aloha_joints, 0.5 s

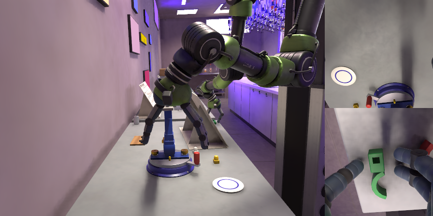R joints 87 6 70 -37 -92 -66, 36 -600 23, 0 0 -100, 96 -29 0, 36, tips 0 -27 146, 12 26 147, -12 26 147. L joints 16 16 92 28 -80 136, 601 319 233, 0 0 -100, 86 -50 0, 126, tips 0 75 145, 12 -74 147, -12 -74 147. Torso joints 842. Base. Camera 762 854 415, -24 -95 -18, -97 25 -4
[0.285, 0.284, 1.610, 0.494, -1.395, 2.367, 1.00, 0.000, 0.075, 0.145, 0.012, -0.074, 0.147, -0.012, -0.074, 0.147, 1.518, 0.106, 1.226, -0.646, -1.604, -1.152, 0.29, 0.000, -0.027, 0.146, 0.012, 0.026, 0.147, -0.012, 0.026, 0.147, 0.842, 0.000, 0.000, 0.000]

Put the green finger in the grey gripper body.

[0.285, 0.284, 1.610, 0.494, -1.395, 2.367, 1.00, 0.000, 0.075, 0.145, 0.012, -0.074, 0.147, -0.012, -0.074, 0.147, 1.519, 0.114, 1.203, -0.646, -1.591, -1.143, 0.29, 0.000, -0.027, 0.146, 0.012, 0.026, 0.147, -0.012, 0.026, 0.147, 0.842, 0.000, 0.000, 0.000]
